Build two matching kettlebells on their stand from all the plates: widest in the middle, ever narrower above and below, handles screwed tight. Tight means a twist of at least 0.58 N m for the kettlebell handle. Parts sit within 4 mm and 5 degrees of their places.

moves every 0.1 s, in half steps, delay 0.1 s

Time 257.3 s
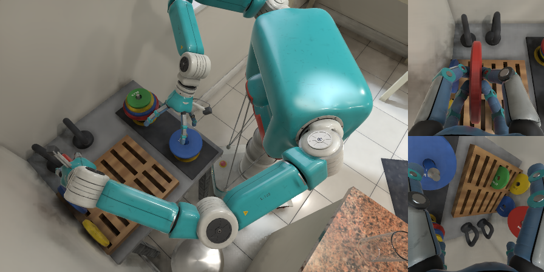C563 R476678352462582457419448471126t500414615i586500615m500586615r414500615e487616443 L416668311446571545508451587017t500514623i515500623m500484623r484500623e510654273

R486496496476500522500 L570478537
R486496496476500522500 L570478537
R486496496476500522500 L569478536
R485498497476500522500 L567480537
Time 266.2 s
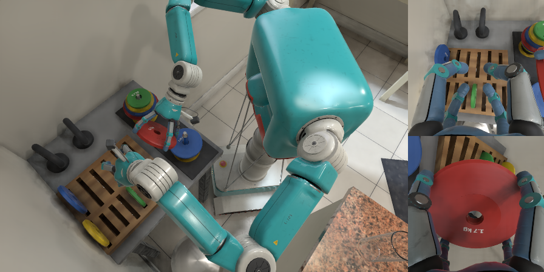C563 R466679346454574450425438476126t500424621i574500622m500574622r424500621e487618441 L444665311437566541506452587035t500524623i524500623m500476623r476500623e530662252

R531498515523500479500 L451542467500494509500
R533496514523500479500 L452540465500492509500
R534498516523500479500 L453540466500492509500
R533500514523500479500 L451542467500492509500
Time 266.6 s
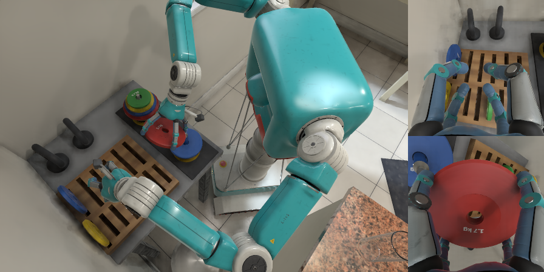C563 R472682349467588465417456467126t500424621i574500622m500574622r424500621e488614437 L432675303431561538505452587035t500524623i524500623m500476623r476500623e530668254

R533502514523500479500 L451544467498494510500
R533502514521500480500 L453540466498494510500
R535502515523500479500 L452540469501492511500
R535502515523500479500 L452540474501492511500
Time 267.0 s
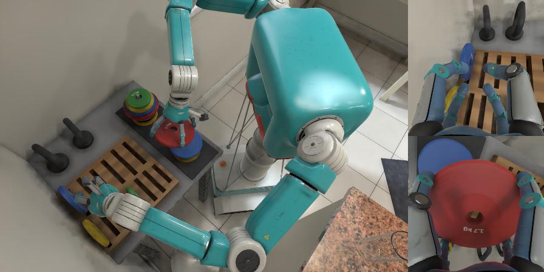C563 R479685352483597481411476461126t500424621i574500622m500574622r424500621e489615433 L420685295425557534504452588035t500524623i524500623m500476623r476500623e528672258

R532502513522500481500e506502474 L451542481499494507500
R527500513520500482500 L454540491
R522500511517500484500 L458540502499498503500
R517502507510502490500 L462536509
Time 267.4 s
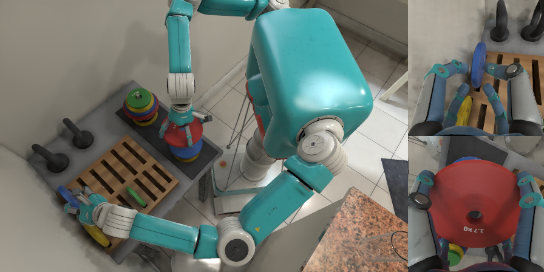C563 R485688355497600497409496458126t500425621i574500622m500574622r424500621e490618428 L409695292422554532503452588035t500524623i524500623m500476623r476500623e523675265

R512506505 L468532513
R506506503502500499500 L479520511
R503502501 L490508507
L499500503
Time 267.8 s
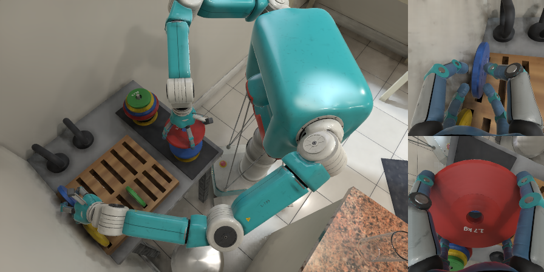C563 R486692356500600500409500459126t500425621i574500622m500574622r424500621e489620426 L403702294421553532503452588035t500524623i524500623m500476623r476500623e517675273

hold
hold
hold
R503492501 L498498501t500503500i503500500m500497500r497500500
R502498499 L496500500
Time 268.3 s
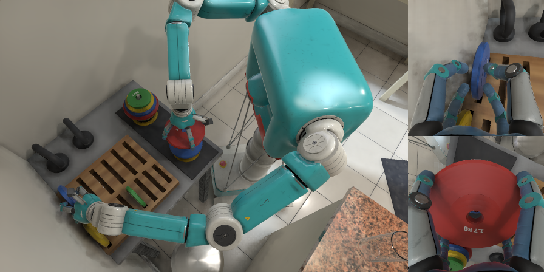C563 R486693356500600500409500459126t500425621i574500622m500574622r424500621e489621426 L402702294421553531503452588035t500524623i524500623m500476623r476500623e517675273

R502506499 L492500502
R502510499 L492500502500500500500
R503514501 L492502506
R503514501 L490506512
